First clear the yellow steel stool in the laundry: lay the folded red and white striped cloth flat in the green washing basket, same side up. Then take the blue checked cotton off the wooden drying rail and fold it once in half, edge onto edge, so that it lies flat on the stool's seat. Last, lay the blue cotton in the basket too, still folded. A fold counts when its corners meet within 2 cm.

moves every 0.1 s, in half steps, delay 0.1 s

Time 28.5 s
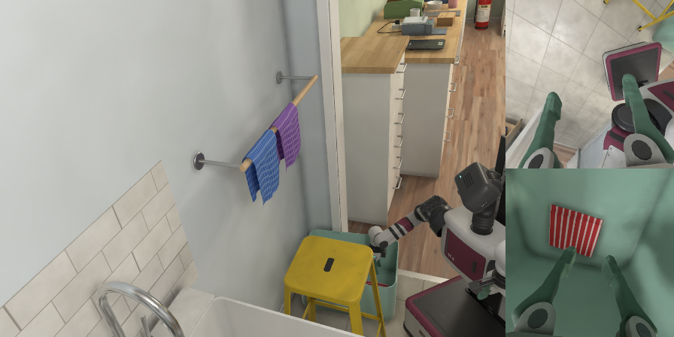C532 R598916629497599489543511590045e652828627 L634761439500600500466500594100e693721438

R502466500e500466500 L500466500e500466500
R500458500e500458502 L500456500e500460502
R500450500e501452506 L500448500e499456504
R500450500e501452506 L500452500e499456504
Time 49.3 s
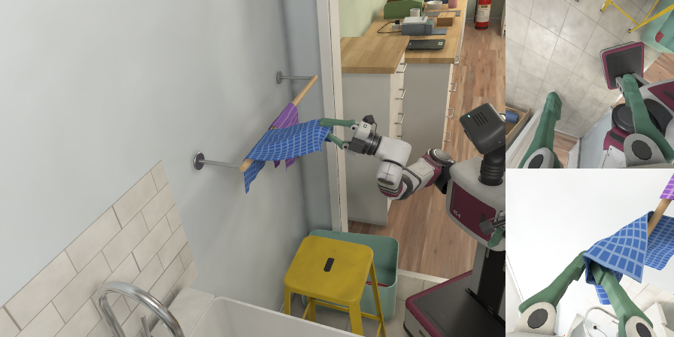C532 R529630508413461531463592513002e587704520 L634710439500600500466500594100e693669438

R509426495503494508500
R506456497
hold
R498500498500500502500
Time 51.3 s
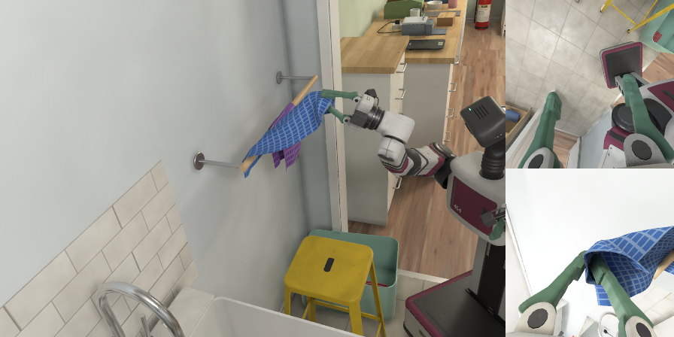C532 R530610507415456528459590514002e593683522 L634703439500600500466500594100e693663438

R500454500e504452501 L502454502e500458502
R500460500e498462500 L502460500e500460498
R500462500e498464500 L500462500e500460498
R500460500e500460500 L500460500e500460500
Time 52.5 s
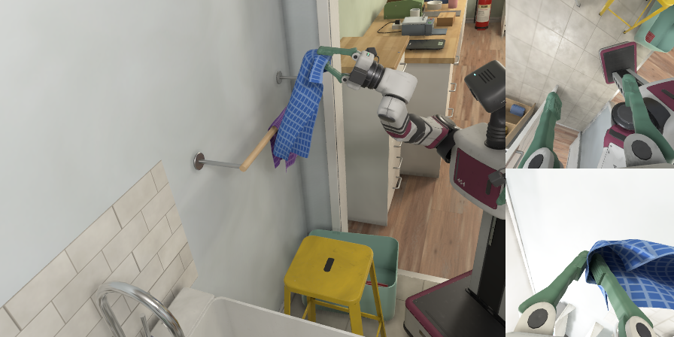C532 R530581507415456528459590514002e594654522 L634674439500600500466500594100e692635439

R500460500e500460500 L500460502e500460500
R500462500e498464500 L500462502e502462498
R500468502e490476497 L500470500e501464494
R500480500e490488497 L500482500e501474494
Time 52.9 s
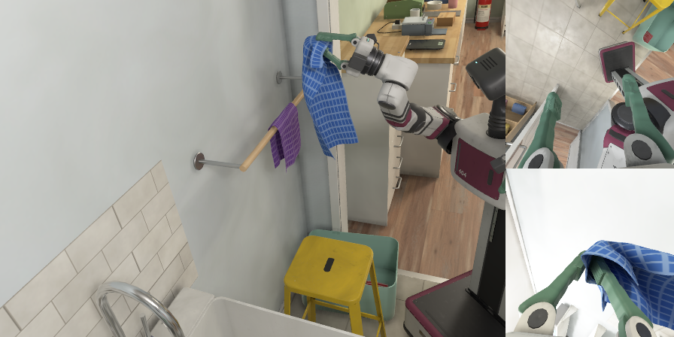C532 R530572507415456528459590514002e593644522 L634665439500600500466500594100e693624438

L500492500
hold
hold
hold
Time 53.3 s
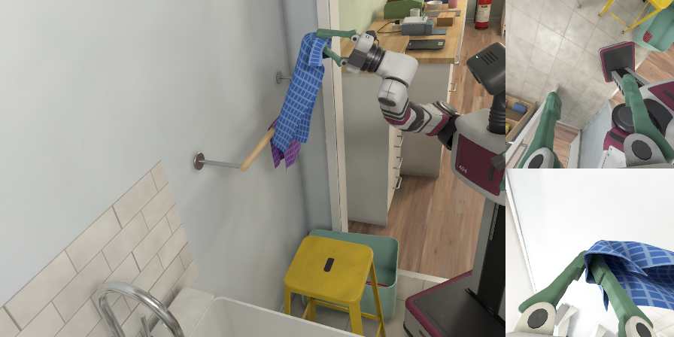C532 R530571507415456528459590514002e593644522 L634664439500600500466500594100e693623438

hold
hold
hold
hold
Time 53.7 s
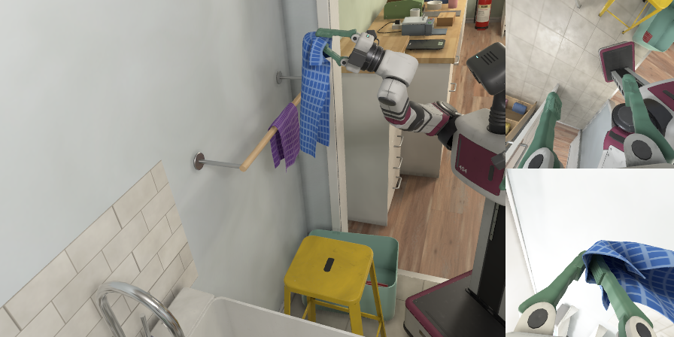C532 R530571507415457528459590514002e593644522 L634664439500600500466500594100e693623438

hold
L500500500
hold
hold
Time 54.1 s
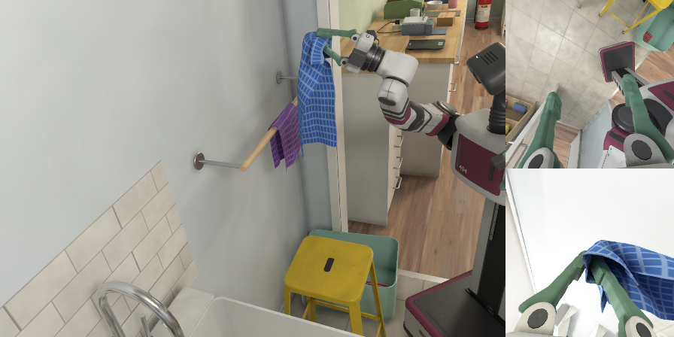C532 R530571507415456528459590514002e593644522 L634664439500600500466500594100e693623438

hold
hold
hold
hold
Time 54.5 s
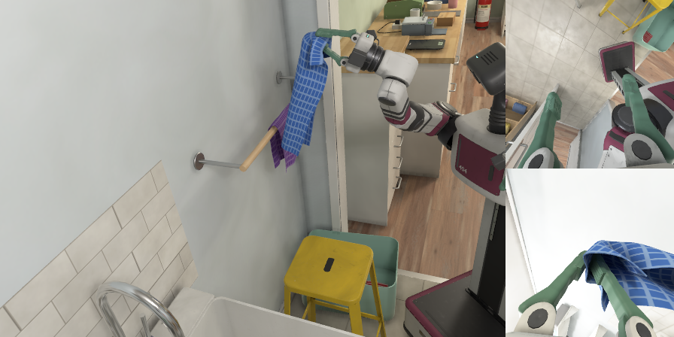C532 R530571507415456528459590514002e593644522 L634664439500600500466500594100e693623438

hold
hold
hold
hold
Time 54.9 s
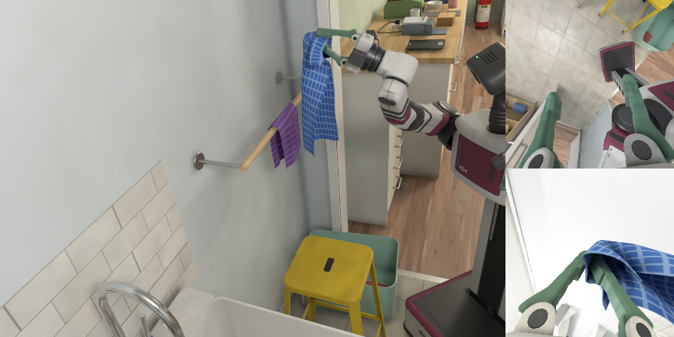C532 R530571507415456528459590514002e593644522 L634664439500600500466500594100e693623438

hold
hold
hold
hold
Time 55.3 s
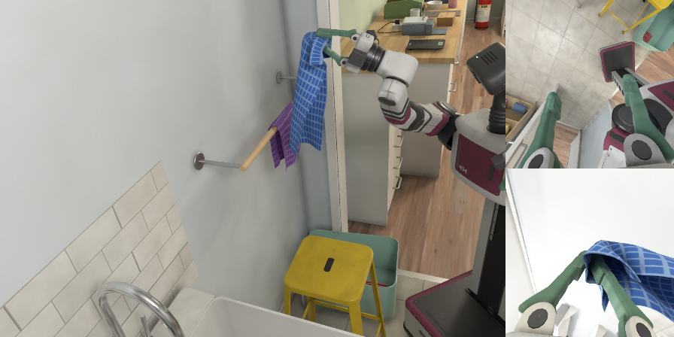C532 R530571507415456528459590514002e593644522 L634664439500600500466500594100e693623438

hold
hold
hold
hold
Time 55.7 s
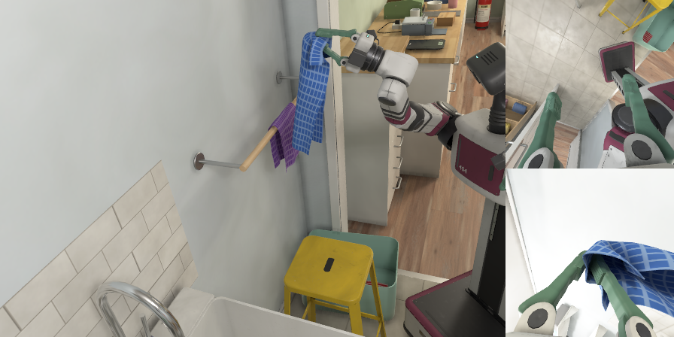C532 R530571507415456528459590514002e593644522 L634664439500600500466500594100e693623438

hold
hold
hold
hold
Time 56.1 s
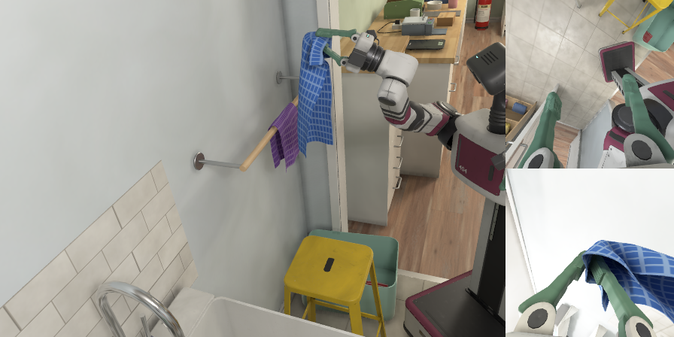C532 R530571507415456528459590514002e593644522 L634664439500600500466500594100e693623438

hold
hold
hold
hold
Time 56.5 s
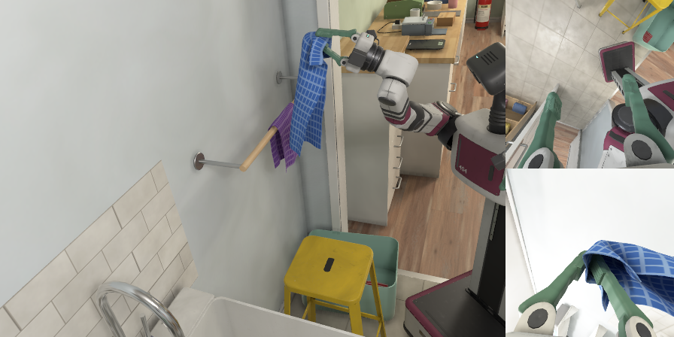C532 R530571507415456528459590514002e593644522 L634664439500600500466500594100e693623438

R493526493499490494500
R486552486498480488500
R481562482498478486500
R481562480498478484500
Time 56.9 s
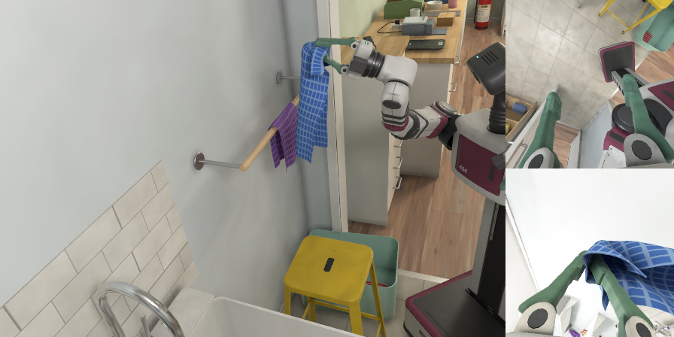C532 R528578505410462520463592509002e590650521 L634664439500600500466500594100e693623438

R483562480498478486500
R485560480498476486500
R485560480498476486500
R483560480500478486500
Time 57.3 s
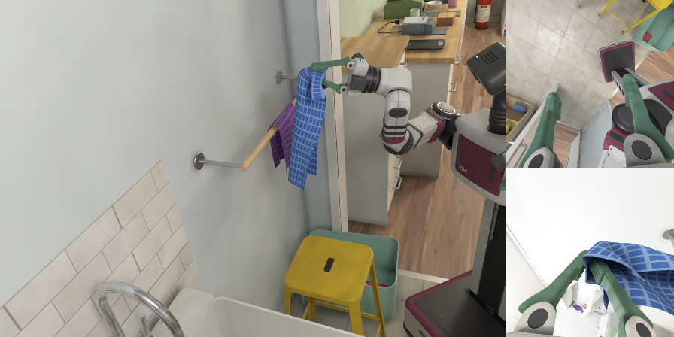C532 R525592500404471503472596502002e586662520 L634664439500600500466500594100e693623438

R483560478500476486500
R483560478500476488500
R485558478502476488500
R485558476503476490500
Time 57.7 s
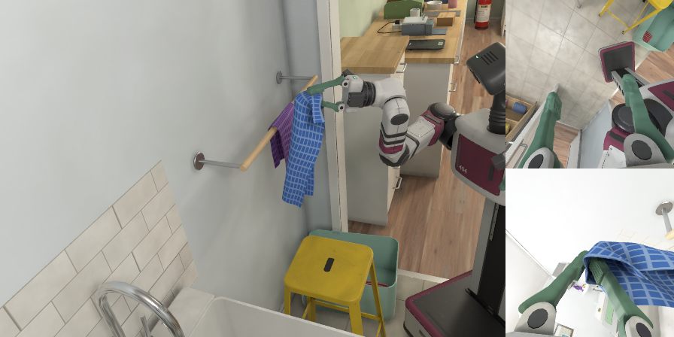C532 R521606495403481485481598498002e583672520 L634664439500600500466500594100e693623438

R484558474503476490500
R482558474503474490500
R484558474505474489500
R485558476505474491500
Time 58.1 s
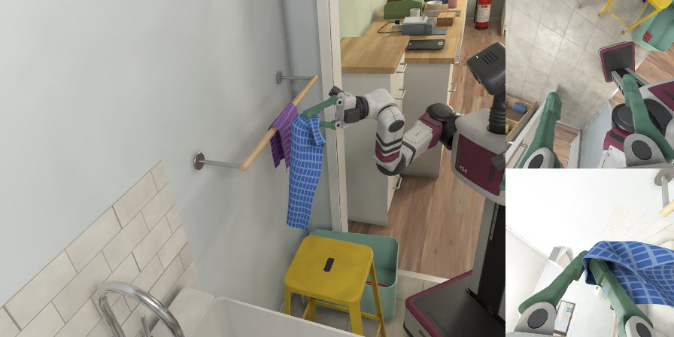C532 R517619490407489466489599498002e582681522 L634664439500600500466500594100e693623438

R485556476503474492500
R484556474503474492500
R486558474505474491500
R486558476505474491500
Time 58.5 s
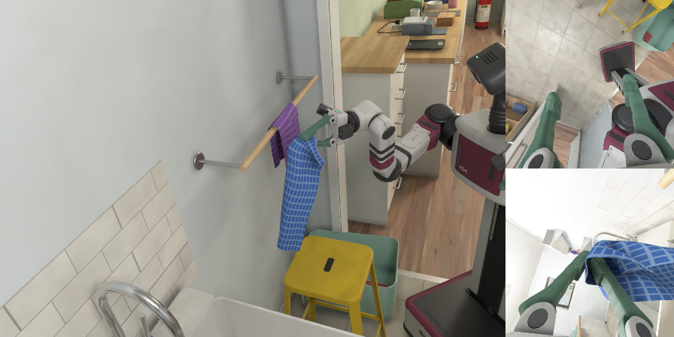C532 R514632484414496448495600499002e580689526 L634664439500600500466500594100e693623438

R486560476505474489500
R489562477505474491500
R489564477505474493500
R489564479505474493500
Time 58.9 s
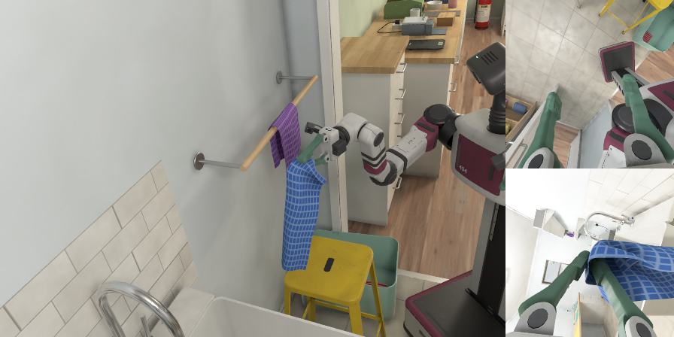C532 R511646478426503433502600503002e578696530 L634664439500600500466500594100e693623438

R491566481507474493500
R493568481507474493500
R493568481507474493500
R493570481507474493500
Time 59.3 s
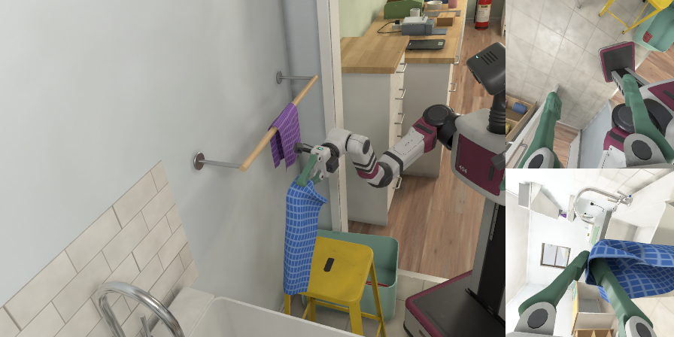C532 R509660473441510420505599509002e576702536 L634664439500600500466500594100e693623438

R494570483507474495500
R494566485507476495500
R495538493505486495500
R500510498502496498500
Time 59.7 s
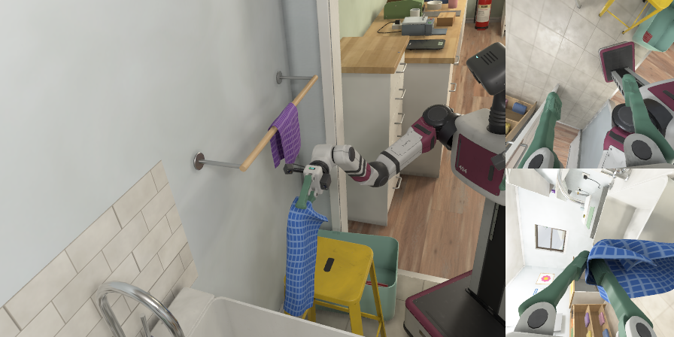C532 R507675469457517411507599515002e574704541 L634664439500600500466500594100e693623438

hold
hold
R500500500
hold
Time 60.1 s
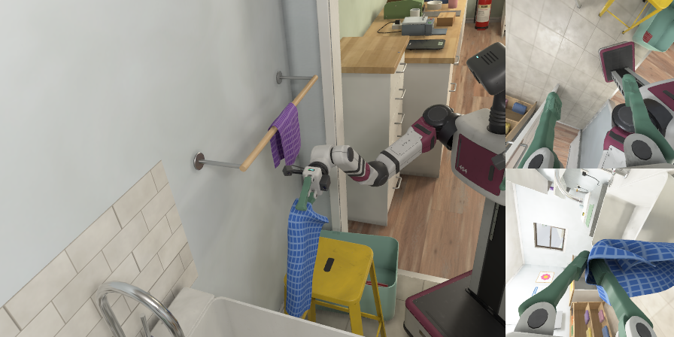C532 R508675469458517411508598516002e574704541 L634664439500600500466500594100e693623438

hold
R498500500
hold
R500500500
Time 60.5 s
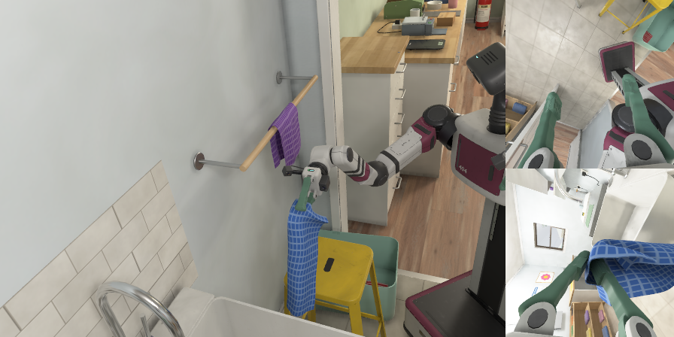C532 R507676469458517411508598516002e574704541 L634664439500600500466500594100e693623438

hold
hold
hold
hold
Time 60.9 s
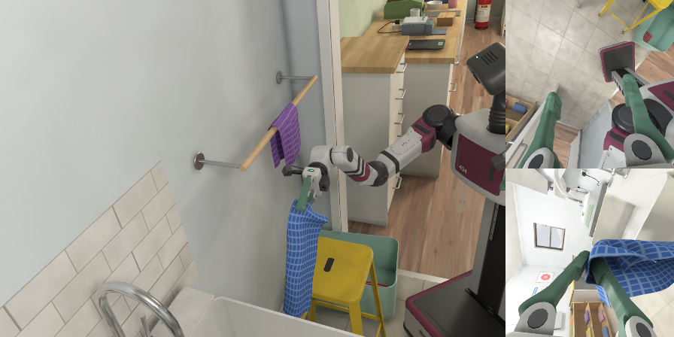C532 R507676469458517411508598516002e574704541 L634664439500600500466500594100e693623438

hold
hold
hold
hold
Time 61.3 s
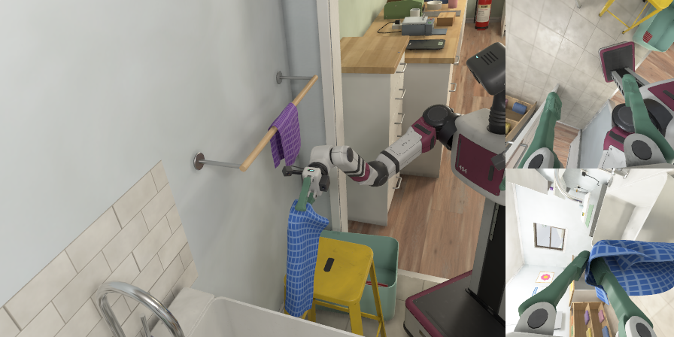C532 R507676469458518411508598516002e574704541 L634664439500600500466500594100e693623438

hold
hold
hold
hold
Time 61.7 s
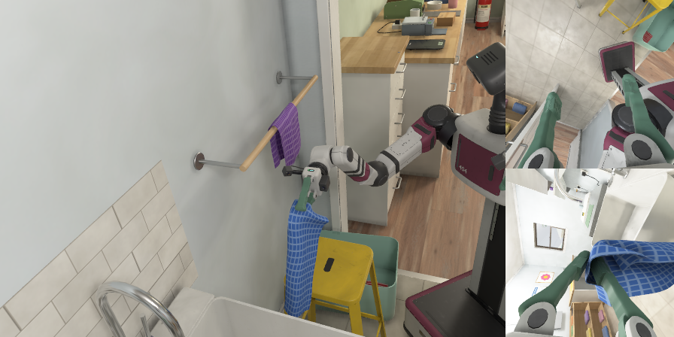C532 R507676469458518411508598516002e574704541 L634664439500600500466500594100e693623438

hold
hold
hold
hold
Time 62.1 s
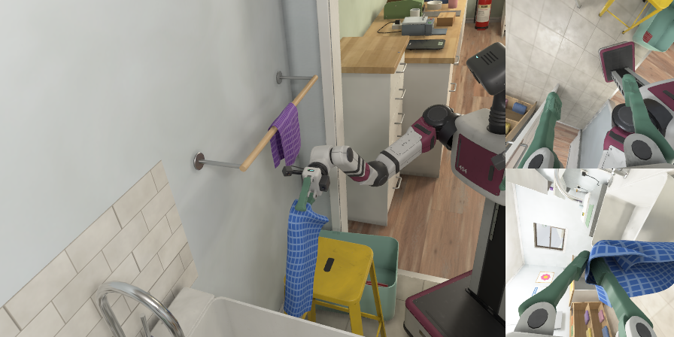C532 R507676469458518411508598516002e574704541 L634664439500600500466500594100e693623438

hold
hold
hold
hold
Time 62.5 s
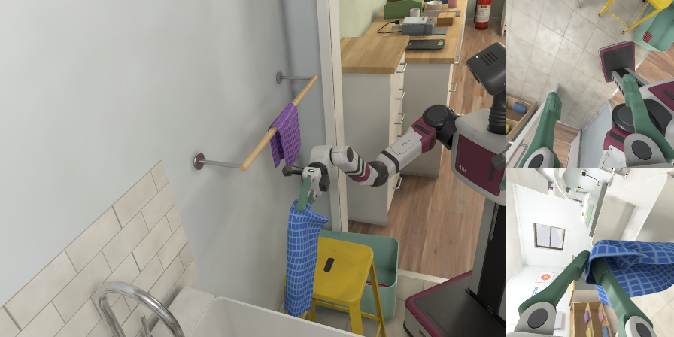C532 R507676469458518411508598516002e574704541 L634664439500600500466500594100e693623438

hold
hold
R502542500504498499500
R506584501506498497500
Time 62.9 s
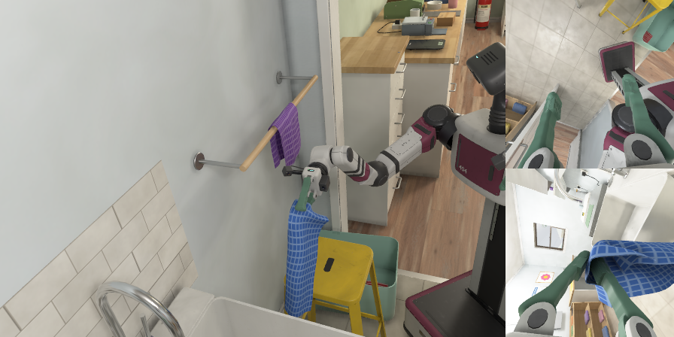C532 R507677469458518411507598516002e574704541 L634664439500600500466500594100e693623438

R506600501506498497500
R504600501506496497500
R506598499506496497500
R506598501508498497500
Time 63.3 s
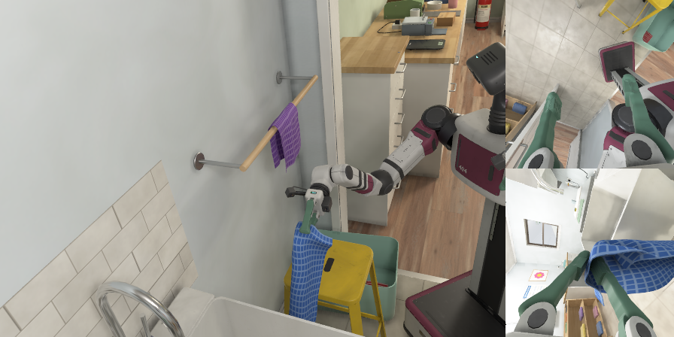C532 R508702469460523411509597521002e580717542 L634664439500600500466500594100e693623438

R506598501508498497500
R506598499506496497500
R506598501506496497500
R506598501508498497500
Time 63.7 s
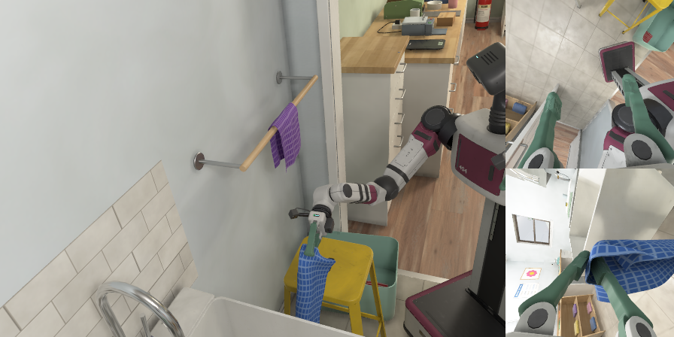C532 R510721469463528411511596526002e584722543 L634664439500600500466500594100e693623438

R506594501509498495500
R505592503509498495500
R505590505510498497500
R505590505512498496500
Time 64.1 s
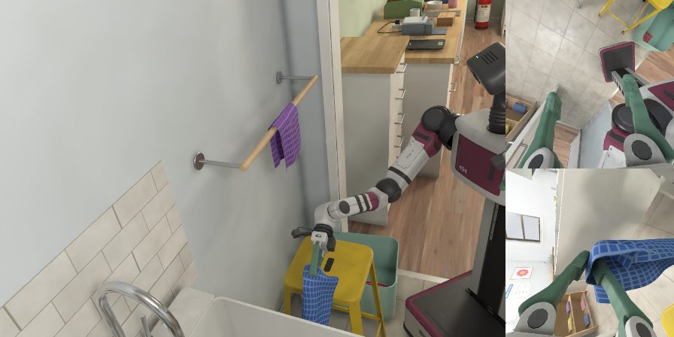C532 R511742470465535413513594532002e586726544 L634664439500600500466500594100e693623438

R505590505511498494500
R505586505511498494500
R505580509512498496500
R508572513512498496500
